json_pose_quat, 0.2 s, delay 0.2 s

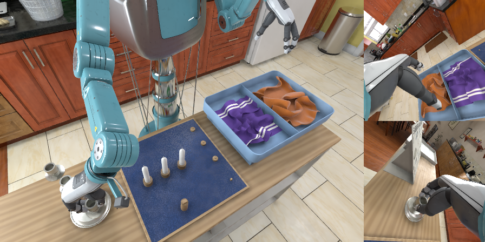R 423 -595 187, 1 0 -100, -54 -84 0, 23, tips 16 28 125, 24 64 125, 6 67 126. L 449 126 372, 0 0 -100, -100 0 0, 96, tips 15 12 123, 21 -106 124, 4 -106 125. Base. Camera 702 -559 713, -46 46 -75, 69 72 2
{"right": {"position": [0.423, -0.595, 0.187], "rotation": [0.000, -0.959, 0.284, -0.006], "gripper": 0.023, "thumb": [0.016, 0.028, 0.125], "index": [0.024, 0.064, 0.125], "middle": [0.006, 0.067, 0.126]}, "left": {"position": [0.449, 0.126, 0.372], "rotation": [0.000, -0.707, 0.707, 0.000], "gripper": 0.096, "thumb": [0.015, 0.012, 0.123], "index": [0.021, -0.106, 0.124], "middle": [0.004, -0.106, 0.125]}, "base": [0.000, 0.000, 0.000]}

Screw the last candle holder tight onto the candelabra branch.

{"right": {"position": [0.420, -0.593, 0.186], "rotation": [0.002, -1.000, 0.006, 0.000], "gripper": 0.034, "thumb": [0.015, 0.020, 0.124], "index": [0.024, 0.073, 0.125], "middle": [0.006, 0.075, 0.126]}, "left": {"position": [0.448, 0.126, 0.372]}}
